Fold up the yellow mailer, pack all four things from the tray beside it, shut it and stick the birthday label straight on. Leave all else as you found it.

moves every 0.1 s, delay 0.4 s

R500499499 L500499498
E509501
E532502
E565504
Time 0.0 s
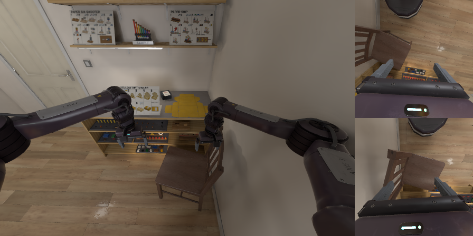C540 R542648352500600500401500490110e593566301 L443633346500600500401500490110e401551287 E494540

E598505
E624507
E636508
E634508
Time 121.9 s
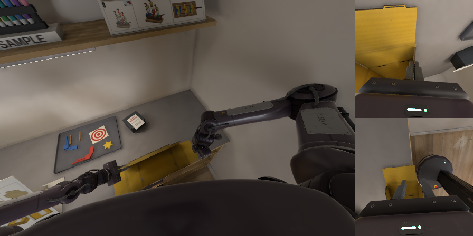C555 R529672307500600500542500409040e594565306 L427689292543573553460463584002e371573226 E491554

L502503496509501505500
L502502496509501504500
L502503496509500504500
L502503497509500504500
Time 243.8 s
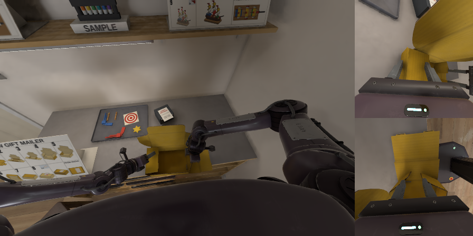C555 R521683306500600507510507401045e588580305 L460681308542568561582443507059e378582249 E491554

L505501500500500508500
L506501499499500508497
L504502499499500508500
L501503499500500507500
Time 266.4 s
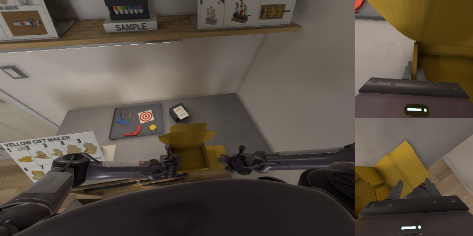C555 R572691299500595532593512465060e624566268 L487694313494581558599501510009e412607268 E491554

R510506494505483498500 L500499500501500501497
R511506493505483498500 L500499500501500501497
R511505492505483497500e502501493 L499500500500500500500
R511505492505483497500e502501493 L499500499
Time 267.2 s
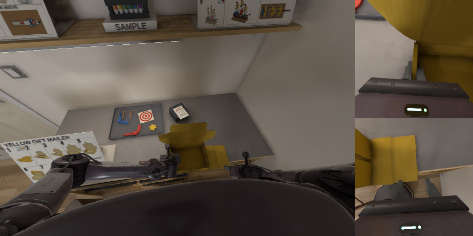C555 R581695294488590541599506515060e626565262 L487693313494582557600500510009e411606268 E491554

R502511499505508500500
R501513501505512501500 L499500499501500500497
R502513501505513501500 L499499499501500500497
R502512501506514501500 L499500499500500500497
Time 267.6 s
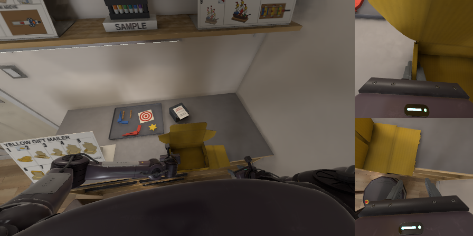C555 R586699292483588545594500535060e625568262 L487693313494582557599501510009e411607268 E491554

R502511500505513501500 L499500499500500501497
R501507499503508501500
hold
L499499500501500500500
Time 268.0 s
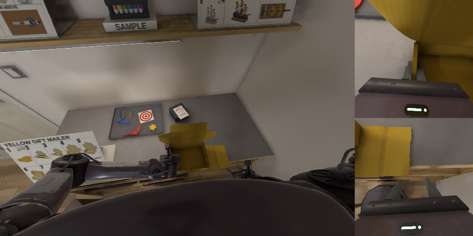C555 R587704292490584553598500519060e623575265 L487693312494581558599500510009e411606268 E491554

hold
hold
L499500499
hold
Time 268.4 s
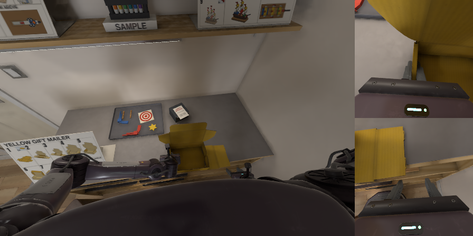C555 R587707293494582557600501509060e620581266 L487693313493582557599501510009e411607268 E491554

L499500499500500500497
L499500499500500500497
hold
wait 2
R499499500
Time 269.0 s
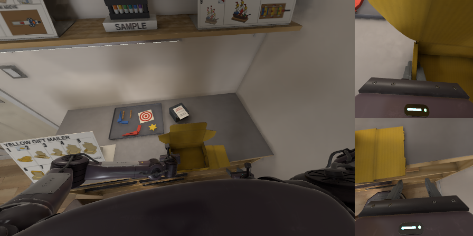C555 R587707293494582557600501509060e620581266 L487693313494582557599500510009e411607268 E491554

hold
L499499499501500501497
L499499499501500501497
hold
L499500500500500500500
R498499503
R496499510
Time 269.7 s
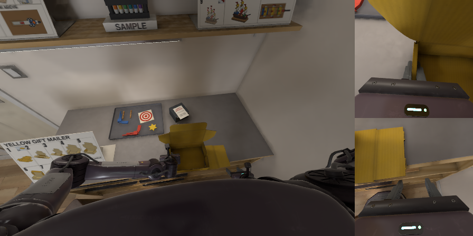C555 R587707293494582557600501509060e620581266 L487693313494581558599501510009e411606268 E491554

R495494511
R495485505
R496478500
R496476500
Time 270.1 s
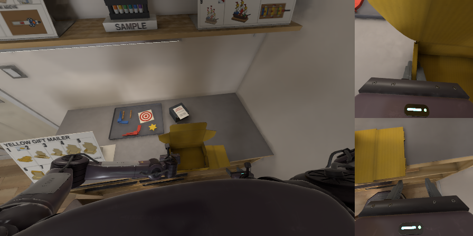C555 R587707294494582557600501509060e620581266 L487693313494582558600501510009e411607268 E491554

R494478500500500502500
R490480499500500505500
R487480499500500508500
R487480498500500510500
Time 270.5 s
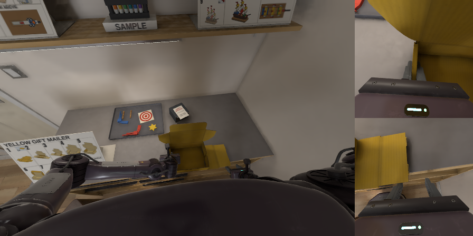C555 R586701296494582557600500509060e622576265 L487693313494582557599501510009e411607268 E491554

R485483498499500510500
R483486497499500511500
R481487497500500512500
R480487497499499511500
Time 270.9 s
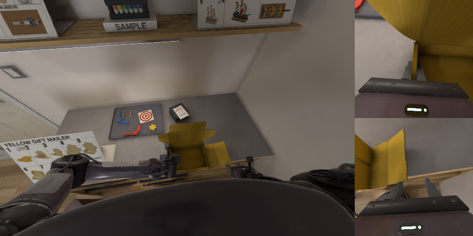C555 R582692296489582556599507509059e625569262 L487693313493582557599501511009e411607268 E491554

R480487498499499510500
R481488499500500509500
R482489498500500507500
R483489497499500507500
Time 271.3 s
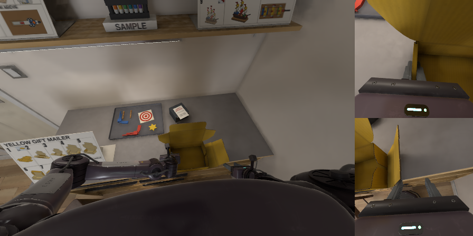C555 R574685295474579555596526509059e627563258 L487693313493582557599501511009e411607268 E491554

R486489500500500505503
R490488507500500502503
R493488513500500500503
R494487515500500499503
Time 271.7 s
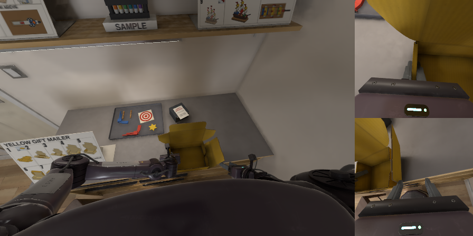C555 R567680295464576554592537509060e627561257 L487693313493582557599500511009e411607268 E491554

R494488514500500499495
R494488514
R493491513
R492495513501500499500
